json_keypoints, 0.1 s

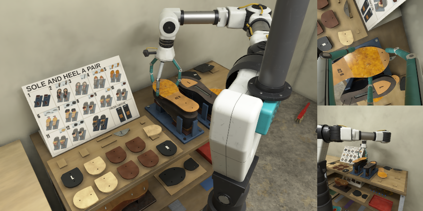R 452 -321 152, 7 5 -100, 28 -96 -3, 112, tips 0 -61 199, 50 33 199, -58 34 199. Base. Camera -67 510 823, 42 -66 -62, -84 -54 0
{"arm": {"points": [443.5, -327.5, 272.0, 433.6, -257.5, 154.6, 470.1, -384.6, 150.3], "thumb": [0.0, -60.5, 199.4], "index": [50.1, 32.7, 199.5], "middle": [-57.9, 34.3, 199.5]}, "base": [0.0, 0.0, 0.000]}

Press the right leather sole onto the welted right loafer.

{"arm": {"points": [443.8, -327.7, 265.7, 440.5, -281.4, 147.5, 463.4, -360.9, 144.7], "thumb": [-2.0, -44.8, 199.3], "index": [29.1, 22.6, 198.5], "middle": [-25.9, 15.3, 198.5]}}
